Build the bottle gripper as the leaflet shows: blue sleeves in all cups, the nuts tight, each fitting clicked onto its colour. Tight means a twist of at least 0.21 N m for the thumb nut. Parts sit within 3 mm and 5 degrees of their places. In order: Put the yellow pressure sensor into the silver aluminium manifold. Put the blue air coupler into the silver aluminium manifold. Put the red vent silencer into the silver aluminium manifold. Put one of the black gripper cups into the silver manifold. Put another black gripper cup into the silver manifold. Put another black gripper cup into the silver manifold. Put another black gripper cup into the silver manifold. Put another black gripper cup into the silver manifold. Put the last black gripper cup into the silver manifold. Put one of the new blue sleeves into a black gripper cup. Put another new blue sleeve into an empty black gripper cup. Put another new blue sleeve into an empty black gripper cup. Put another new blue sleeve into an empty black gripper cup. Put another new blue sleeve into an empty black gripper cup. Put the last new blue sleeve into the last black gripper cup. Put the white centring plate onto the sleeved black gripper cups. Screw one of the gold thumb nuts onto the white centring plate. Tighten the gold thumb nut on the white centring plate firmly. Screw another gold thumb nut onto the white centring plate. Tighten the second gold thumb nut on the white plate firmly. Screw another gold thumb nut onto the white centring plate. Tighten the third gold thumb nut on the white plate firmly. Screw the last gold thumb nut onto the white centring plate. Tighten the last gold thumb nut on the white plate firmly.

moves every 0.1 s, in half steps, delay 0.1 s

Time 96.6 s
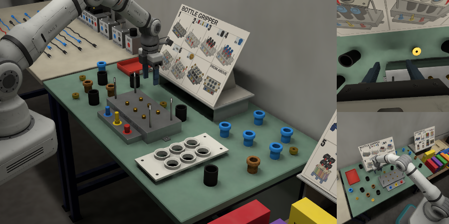C530 R480706676500600499555499417066e433599614

R440504598
R442510595
R448516586
R462522560
R479524534
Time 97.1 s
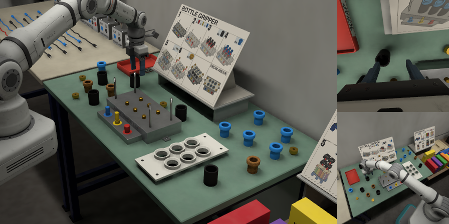C530 R466709700500600499555499417066e426615624

R493516514
hold
R500500500
hold
hold
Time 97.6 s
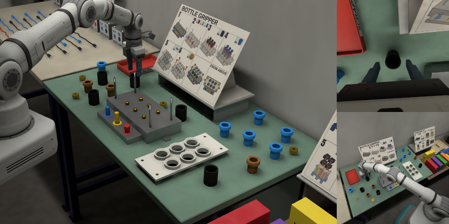C530 R464712702500600500555500417066e425618625

R500508500500500500490
R500518500
R500530500
R500536500
R500534498
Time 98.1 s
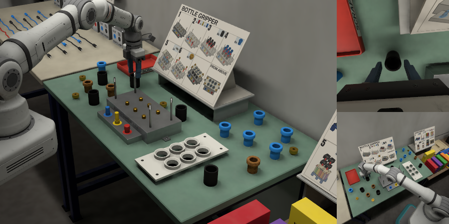C530 R464716703500600500555500417056e425622626

R500526498
R500512500
hold
hold
R500500500500500500460
R500500500500500500460
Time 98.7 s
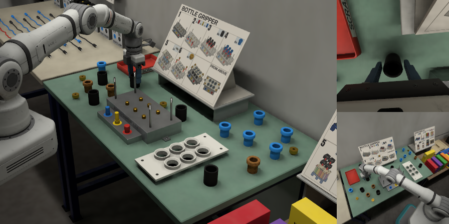C530 R464721702500600500555500417056e426625626

R500500500500500500460
R500498500500500500460
R500498500500500500490
R500498498500500500490
R500496498500500500490
